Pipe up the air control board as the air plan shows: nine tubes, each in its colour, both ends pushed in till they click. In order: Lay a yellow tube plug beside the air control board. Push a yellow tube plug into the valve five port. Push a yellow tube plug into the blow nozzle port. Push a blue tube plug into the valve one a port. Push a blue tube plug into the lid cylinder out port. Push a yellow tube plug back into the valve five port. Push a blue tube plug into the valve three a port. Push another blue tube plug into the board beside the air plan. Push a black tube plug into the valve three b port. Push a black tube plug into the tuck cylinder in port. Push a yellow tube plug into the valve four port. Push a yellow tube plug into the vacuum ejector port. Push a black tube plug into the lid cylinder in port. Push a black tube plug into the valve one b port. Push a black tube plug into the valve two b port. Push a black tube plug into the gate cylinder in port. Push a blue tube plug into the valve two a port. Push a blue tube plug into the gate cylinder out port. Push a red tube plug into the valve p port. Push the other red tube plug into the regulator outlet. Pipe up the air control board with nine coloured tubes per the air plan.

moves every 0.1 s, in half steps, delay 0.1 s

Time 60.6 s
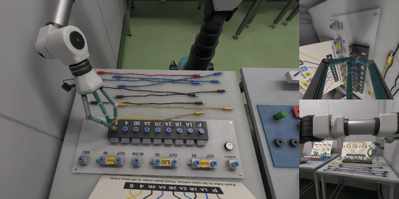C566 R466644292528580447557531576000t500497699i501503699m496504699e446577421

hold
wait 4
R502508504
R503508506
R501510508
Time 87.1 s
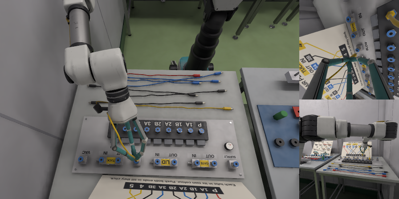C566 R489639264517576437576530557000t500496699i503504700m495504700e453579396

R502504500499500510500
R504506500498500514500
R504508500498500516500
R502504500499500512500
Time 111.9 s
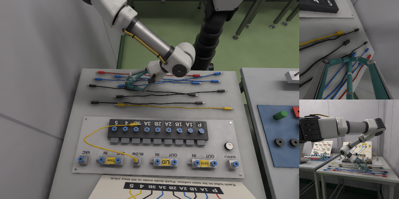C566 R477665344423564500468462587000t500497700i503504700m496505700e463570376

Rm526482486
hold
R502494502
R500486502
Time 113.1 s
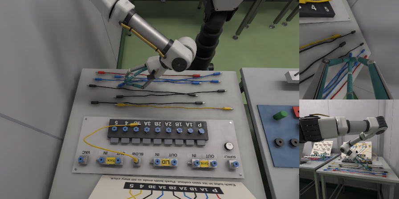C566 R477658345424564500467462586000t500496700i503504700m497506700e461568379

R502494500
hold
hold
hold
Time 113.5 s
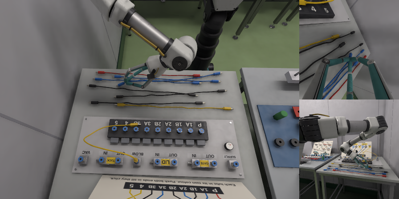C566 R477658344423564500468461586000t500496700i503504700m497506700e461568379

R506486499498502498500
R513472495497506494500
R519452490495510489500
R526440487493512487500
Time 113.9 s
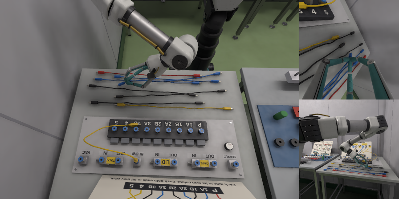C566 R478655344425566501468463587000t500496700i503504700m497506700e461567379

R531436477494514485500
R535438472492516481500
R540444466490520479500e502476504
R545450461487524474500
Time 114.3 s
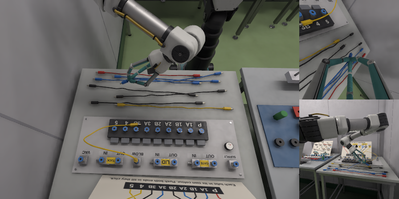C566 R484646340432573504472469591000t500496700i503504700m497506700e460564381

R549454457487526472500
R552458452487526472500
R554462448487524472500
R557466446487524472500
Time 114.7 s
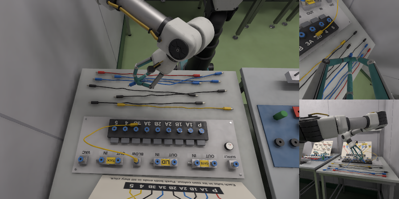C566 R493639332446584508484481597000t500496700i503504700m497506700e462560380

R559468444485524470500
R559470444485526470500
R559474444485526470500
R559476444487526472500
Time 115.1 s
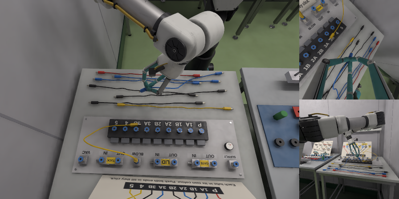C566 R502635323461592508494489599000t500496700i503504700m497506700e464559377

R559480446487524472500
R559482446485524472500e510500487
R559486446485524472500e507502489
R558488448485524472500e510502487
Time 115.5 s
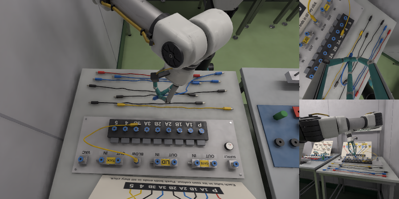C566 R513633314477597505507496600000t500496700i503504700m497506700e466559374

R560490449487524472500e510504487
R562488449487524472500
R564490451487524472500
R564492451487524472500
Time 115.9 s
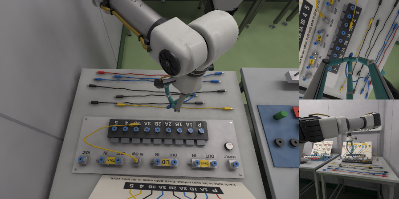C566 R525631303495600500523502597000t500496700i503504700m497506700e469559370

R562494453487524472500
R556496450487522474500
R550500453488518479500
R543506457492512485500
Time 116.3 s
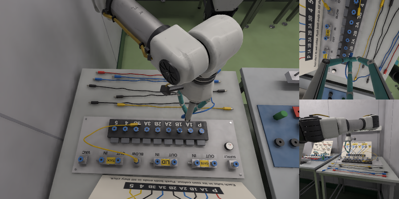C566 R536631294509599493536504593000t500496700i503504700m497506700e471561368

R536512466
R527514475
R516510486
R506504497498500500500
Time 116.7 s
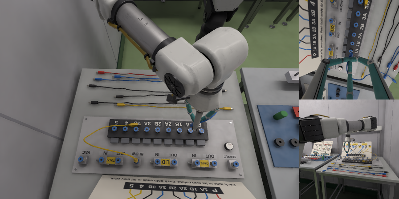C566 R541633289512599491538504592000t500496700i503504700m497506700e474562364

hold
hold
hold
hold
R504496502498506498500
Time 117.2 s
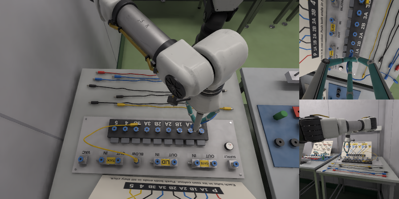C566 R541634289512599490538504592000t500496700i503504700m497506700e474562364

R504496502496512498500
R502498504494520495500
R501498506493524493500
R499498506491530493500
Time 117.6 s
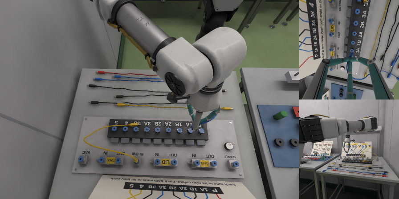C566 R541633289513598487545505589000t500496700i503504700m497506700e473562365

R499498508491532491500
R501500508491534491500
R501500508491534491500
R501504510491534491500e481500524
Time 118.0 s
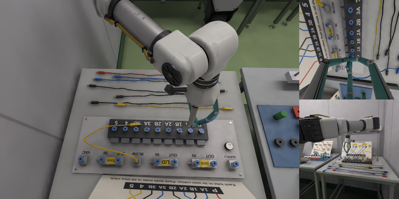C566 R541634289515596479563507577000t500496700i503504700m497506700e469563369

R499506508489534491500
R499512510491532493500
R499518510491530493500
R499520506494524495500
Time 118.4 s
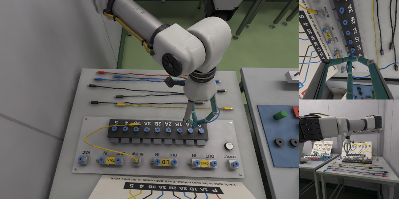C566 R540636290515594470577508563000t500496700i503504700m497506700e466563373

R502514504494518495500
R504508504
hold
hold
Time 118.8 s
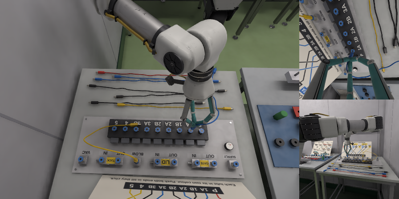C566 R540638290514593467582508557000t500496700i503504700m497506700e465564374

hold
R502496502
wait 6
R502500502
R500504502498500498500
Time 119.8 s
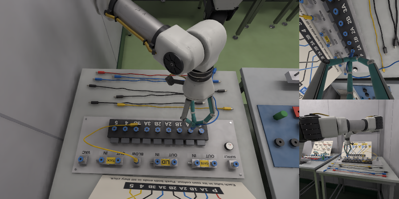C566 R540638290514593467582508557000t500496700i503504700m497506700e465564374

R500508502496500498500
R498510502494500495500
R500508502
R500504502496500498500
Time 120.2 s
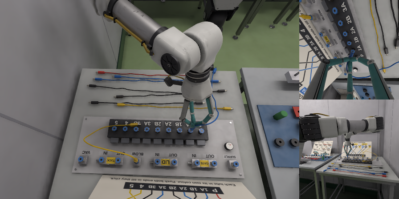C566 R540640290516592465582507557000t500496700i503504700m497506700e464565375

hold
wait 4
R502498504
R502500504
R502502502
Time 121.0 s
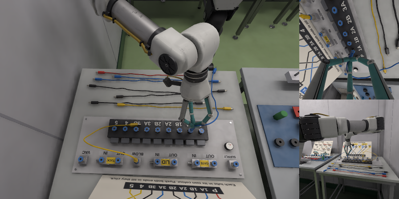C566 R539640290517592464582507557000t500496700i503504700m497506700e464566376

R502502502
R502502502
R502502502
R502504502
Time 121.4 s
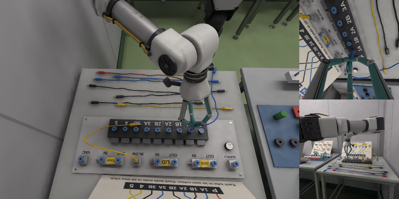C566 R539641290517592464582507557000t500496700i503504700m497506700e463566376

R504504502
R504504502
hold
R502504502
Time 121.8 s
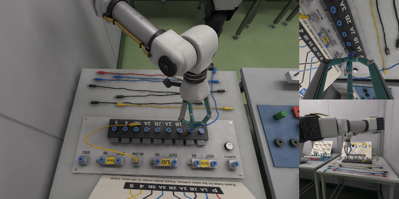C566 R540642290517592464582507557000t500496700i503504700m497506700e464567376

R502504502t500513495i485489493m514488493
R502506500t500515494i483488491m517487491
R502506500t500517493i480487490m519485490
R502498502t500520492i477485488m522483488
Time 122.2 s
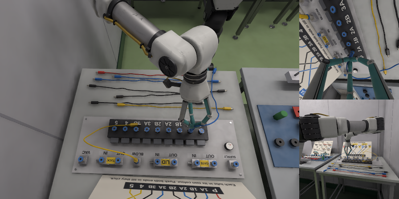C566 R540642290517592464582507557000t500496700i503504700m497506700e464567376

R502496502t500521491i476484487m523483487
hold
hold
hold
hold
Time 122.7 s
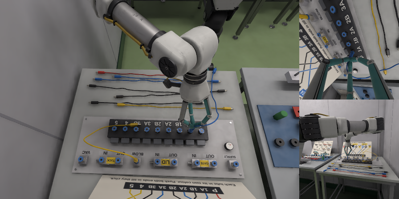C566 R540642290517592464582507557000t500496700i502503700m497506700e464567376

Rt500518492i479486489m520484489
R502498502t500514494i484489492m515487492
R502500502t500515494m516487492
R502502502i483488492
R502504502
R502506502
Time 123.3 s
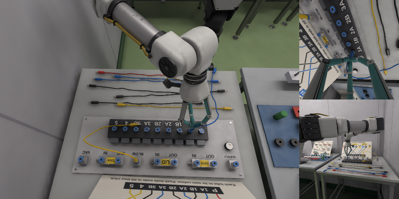C566 R540643290517592464582507557000t500496700i503503700m497505700e464567376

R502508502t500516494i482488491m517486491
R502508502t500519492i479486488m521484489
R502508504t500522491i475484486m524482487
R500510504t500524489i472482484m527480484
